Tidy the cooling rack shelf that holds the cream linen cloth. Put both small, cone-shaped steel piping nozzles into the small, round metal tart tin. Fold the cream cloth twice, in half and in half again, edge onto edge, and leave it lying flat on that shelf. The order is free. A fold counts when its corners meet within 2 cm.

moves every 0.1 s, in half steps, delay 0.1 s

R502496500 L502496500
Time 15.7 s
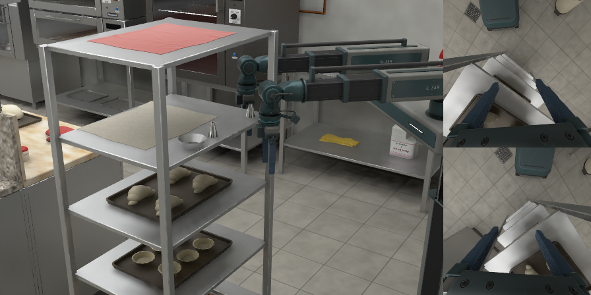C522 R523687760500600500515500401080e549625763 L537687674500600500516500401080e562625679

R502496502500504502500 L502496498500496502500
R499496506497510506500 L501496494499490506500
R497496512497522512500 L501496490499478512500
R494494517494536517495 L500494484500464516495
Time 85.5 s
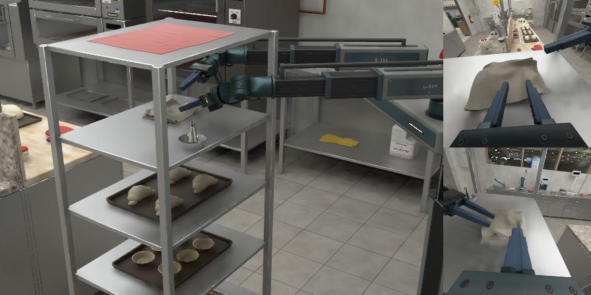C522 R460644748445531423419500558000e521624793 L468653720428545552558499581036e539624690

R466508474504502496500 L504512500
R480504482502500498500 L504502498498500498507
R491500491 L506498501
L506498505
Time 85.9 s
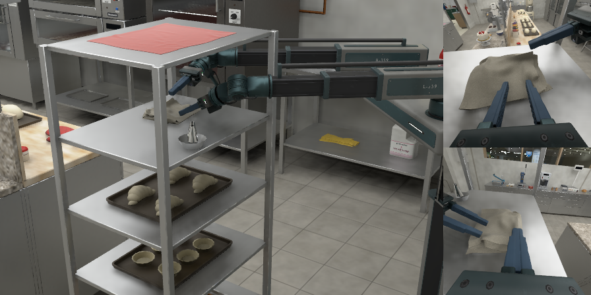C522 R455646744445534424419500559000e515624789 L468655720429549551558499581036e538624690

hold
R502500500502500500500
R500512500506500497500
R498522502509500493500
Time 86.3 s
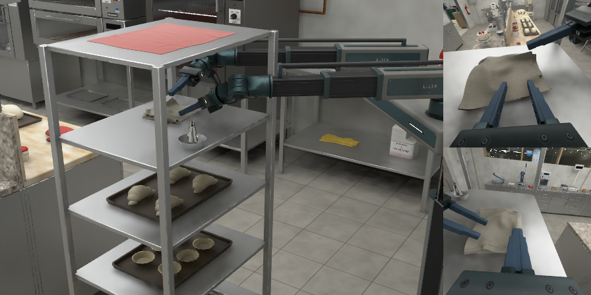C522 R455647744445536424419500559000e514624789 L469655720429549551558499581043e538624691

R496526504511500491500
R493526505511500491500
R494524503511500493500
R496520504511500495500
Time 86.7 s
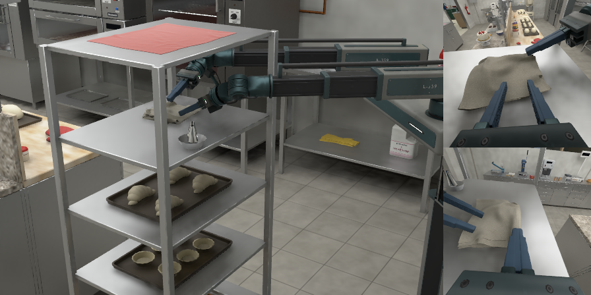C522 R453653745448545428419500559000e511624788 L469655720429549551558499581043e538624691

R500512502506500497500
R502500500
R504482500493500505500
R506464505485500510500 L504494500502500502500
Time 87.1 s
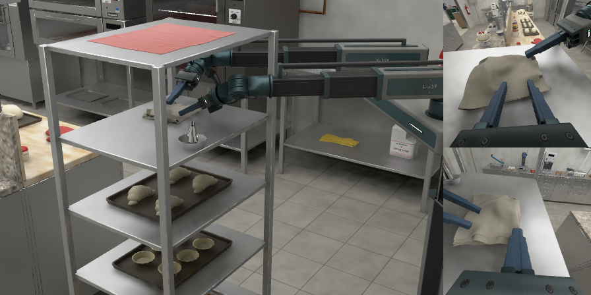C522 R453654745448546428419500559000e511624788 L469655720429549551558499581043e538624691

R509454509481500512500 L506476499507502509500
R518450516480500514507 L509456495512502517497
R544446521482500514500 L527438477516500524500
R570448525483500512515 L549428457517500526500
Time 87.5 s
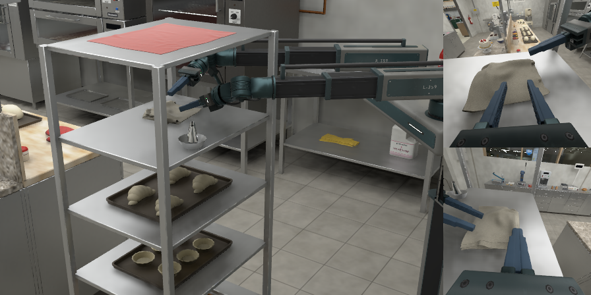C522 R457645748444531423419500559001e517625794 L471648719425536555559500581043e544625687

R584458523487500511500 L567434439516500524500
R586470521491500507513 L574448427512500517496
R584478519494500503500 L576462424511500513500
R583484519496500504511 L577470422507500509500
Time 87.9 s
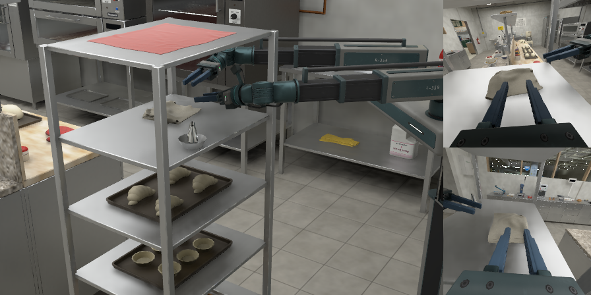C522 R475639753443521421419500559028e536625799 L486638704421520557558500581038e560625674

R583488517 L577478422505500507500
R579492512500500502508 L574484425504500504497
R567494509 L565490436
R553494510500500500504 L552494447
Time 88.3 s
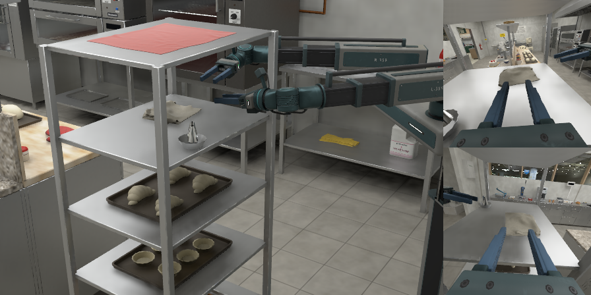C522 R491637756442520421419500559047e552625801 L501635688420516558558500581035e575625661

R539496508 L538494462
R528496505 L527496475
R516496502 L515496488
hold
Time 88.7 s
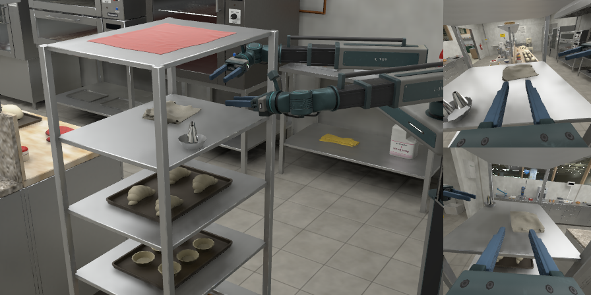C522 R497637757442520421419500559051e558624802 L507635682420516558558500581035e581624656

hold
hold
hold
hold
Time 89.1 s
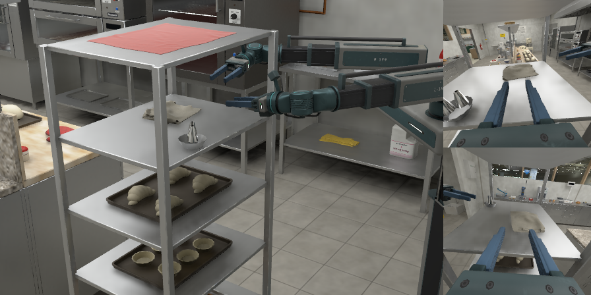C522 R497637757442520421419500559051e558624802 L507635682420516558558500581035e581624656

hold
hold
hold
hold
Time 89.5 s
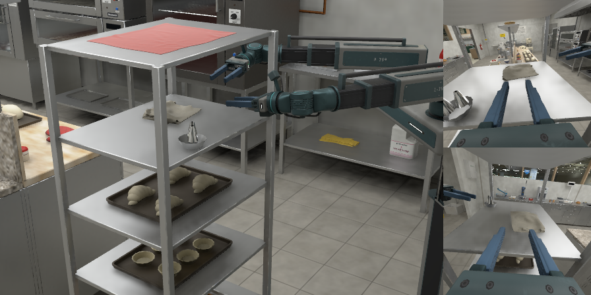C522 R497637757442520421419500559051e558624802 L507635682420516558558500581035e581624656

hold
hold
hold
hold
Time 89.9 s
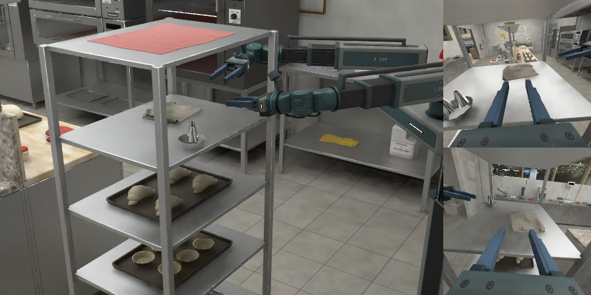C522 R497637757442520421419500559051e558624802 L507635682420516558558500581035e581624656

done
